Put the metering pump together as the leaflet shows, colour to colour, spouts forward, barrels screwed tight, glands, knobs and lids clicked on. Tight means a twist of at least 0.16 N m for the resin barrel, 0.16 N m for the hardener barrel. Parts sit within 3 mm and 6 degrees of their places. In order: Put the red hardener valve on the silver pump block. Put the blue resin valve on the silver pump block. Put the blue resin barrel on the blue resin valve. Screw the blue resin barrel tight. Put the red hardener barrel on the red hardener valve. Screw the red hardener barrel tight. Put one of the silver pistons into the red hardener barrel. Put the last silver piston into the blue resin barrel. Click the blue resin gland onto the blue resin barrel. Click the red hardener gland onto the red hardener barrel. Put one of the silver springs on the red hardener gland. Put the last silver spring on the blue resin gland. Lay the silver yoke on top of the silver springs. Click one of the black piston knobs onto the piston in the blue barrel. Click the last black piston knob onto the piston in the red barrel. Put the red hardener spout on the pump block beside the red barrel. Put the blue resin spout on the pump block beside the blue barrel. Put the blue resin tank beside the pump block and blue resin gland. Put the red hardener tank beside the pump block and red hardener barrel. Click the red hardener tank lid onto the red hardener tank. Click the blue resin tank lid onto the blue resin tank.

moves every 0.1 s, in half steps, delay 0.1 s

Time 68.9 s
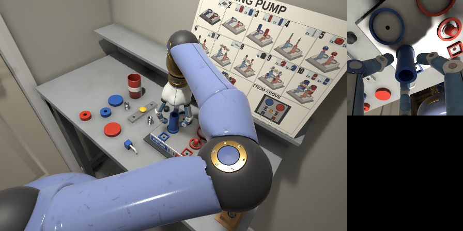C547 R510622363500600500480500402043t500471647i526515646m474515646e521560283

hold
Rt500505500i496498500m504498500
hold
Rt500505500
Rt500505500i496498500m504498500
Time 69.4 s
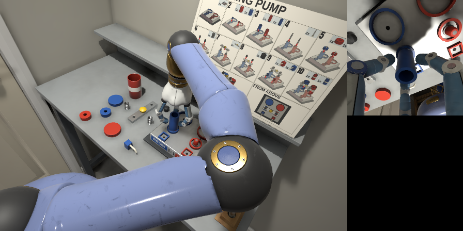C547 R509622363500600500479500402037t500474647i524513646m477513646e521560283

Rt500505500i496498500
Rt500505500m503498500
Rt500505500i499499500m504498500
Rt500502499i498499499m501499499
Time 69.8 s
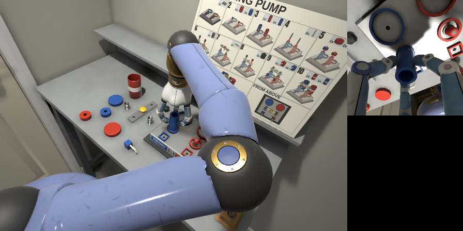C547 R509622363500600500479500402029t500480647i520512647m480512647e521560283

Rt500505497i493496497m506497497
Rt500507497i490494496m508495496
Rt500507497i491495496
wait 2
R500500500500510500500
R500500500500530500500
R498502500500546500500
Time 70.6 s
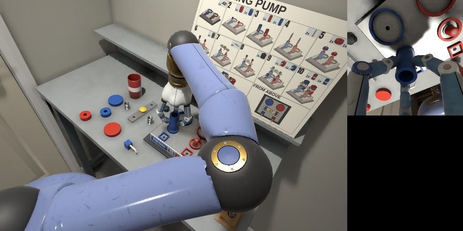C547 R510623363500600500477500403027t500480646i519511646m481511646e521559283

R498502500500554500500
R500502500500554500500
R500502500500554500500t500508496i489495495m508494496
R500502500500554500500t500509496i488495495m510494496
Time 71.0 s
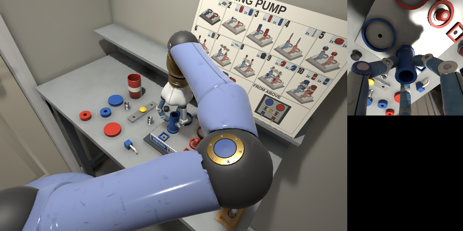C547 R510623363500600500443500418027t500480646i520511646m482511646e520556283

R498502500500552500500i488494495m510493495
R498502500500552500500
R498502500500554500500
R498502500500554500500
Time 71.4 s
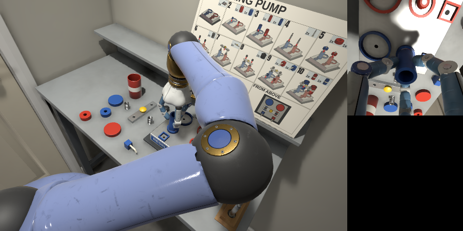C547 R510623363500600500416500446026t500480646i519510646m482511645e518552283

R498502500500552500500
R498500500500552500500
R498502500500552500500
R498502500500552500500
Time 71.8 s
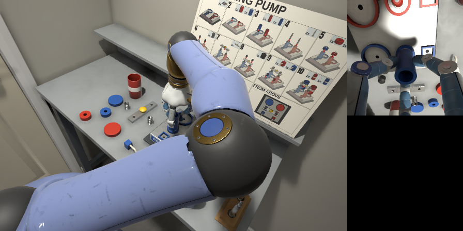C547 R510623363501600500401500483026t500479646i519510646m482510645e515548283

R498502500500554500500
R498502502500554500500
R498500502500552500500
R498502502500552500500
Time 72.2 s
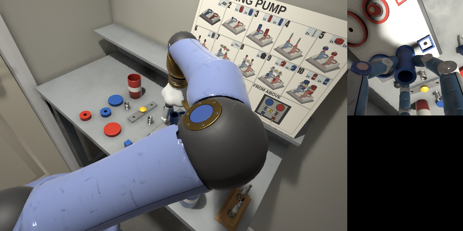C547 R510623363501600499403501523026t500479646i519510646m482510645e513544283

R498502502500552500500
R498502502500552500500
R500502502500552500500
R498500502502554500500
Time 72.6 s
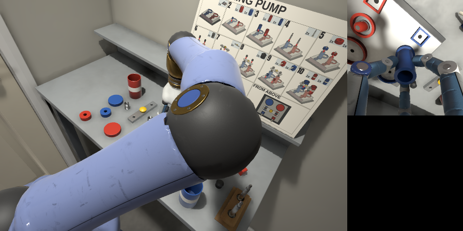C547 R510623363501600499419501558026t500479646i519510646m482510645e510540284

R498502502502554500500
R498502502500552500500
R500502502500552500500
R500502502500552500500
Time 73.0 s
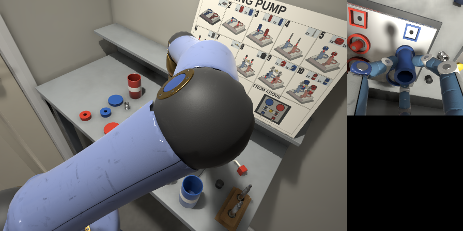C547 R510623362501600499447501585026t500479646i519510646m481510645e507536285

R498500502500554500500
R498502502500554500500
R500502502502552500500
R500502502502552500500
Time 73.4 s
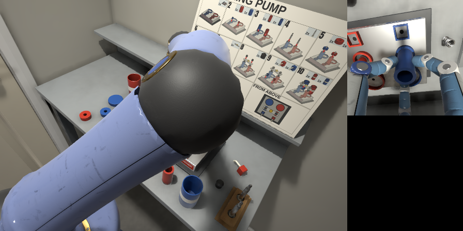C547 R510623362500600499485501599026t500479646i519510646m481510645e504533287

R500502502500552500500
R498500502500552500500t500511496m510495496
R500502502500554500500
R500502502500554500500
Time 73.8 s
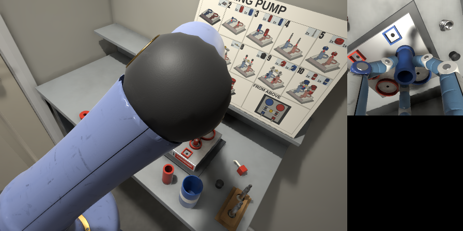C547 R510623362500600499523501597026t500479646i519510646m481510645e500530288

R500502502500552500500
R500502502500552500500
R500502502500552500500
R500502502500552498500
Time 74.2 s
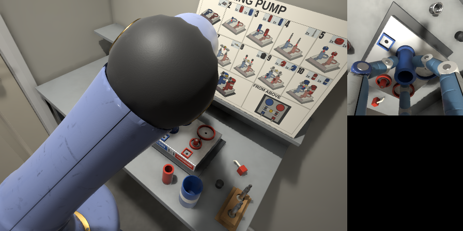C547 R510623362499600499560501580026t500480646i518510646m481510646e497528290

R500502502500554498500
R500502502502554500500
R500502502502552500500
R500500502500552500500
